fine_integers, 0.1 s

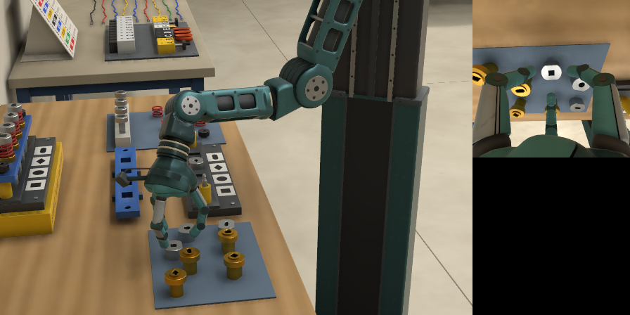R 431 -263 899, 0 0 -100, -100 1 0, 60, tips 0 -38 153, 33 19 153, -33 19 153. Base. Camera 1592 364 1627, -84 -36 -40, -38 92 -1
43117,-26302,89929,22060,-22354,-81,5967,0,-3810,15305,3306,1909,15308,-3302,1907,15262,0,0,0

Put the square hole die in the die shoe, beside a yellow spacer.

43069,-26322,89086,22066,-22378,17,5945,0,-3815,15303,3220,1876,15302,-3317,1895,15256,-2,1,-4
